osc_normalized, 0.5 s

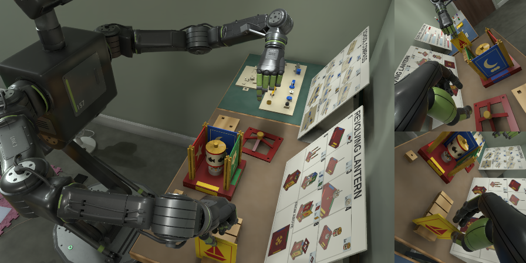R 625 -282 918, 25 0 -97, -1 100 0, 14, tips 15 33 124, 24 62 125, 7 62 125, -10 40 66, -22 39 59. L 602 190 981, 1 -21 -98, -7 98 -21, 22, tips 15 -21 124, 15 -73 125, 7 -43 74, -10 -40 66, -22 -39 59. Base. Camera 747 -643 1540, -30 70 -65, 92 38 -2

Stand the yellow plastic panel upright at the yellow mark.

[0.003, 0.010, -0.069, 0.000, 0.000, 0.000, 0.71, 0.000, 0.000, 0.000, 0.000, 0.000, 0.000, 0.000, 0.000, 0.000, 0.000, 0.000, 0.000, 0.000, 0.000, 0.000, 0.000, 0.000, 0.000, 0.000, 0.000, 0.000, 0.54, 0.000, 0.000, 0.000, 0.000, 0.000, 0.000, 0.000, 0.000, 0.000, 0.000, 0.000, 0.000, 0.000, 0.000, 0.000, 0.000, 0.000, 0.000]
